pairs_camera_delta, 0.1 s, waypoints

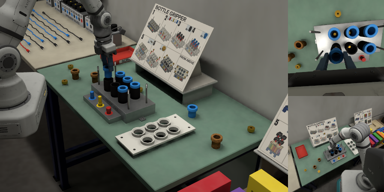R -158 -129 1721, 8 83 54, 56 41 -72, 42. Base. Camera 1731, 1 -87 -50

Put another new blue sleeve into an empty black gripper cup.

position x=+0 y=+24 z=+15 rotation rx=+0.3 ry=-0.3 rz=-0.2 grip=-9 | base forward=-1 left=+0 turn_left=+0.0
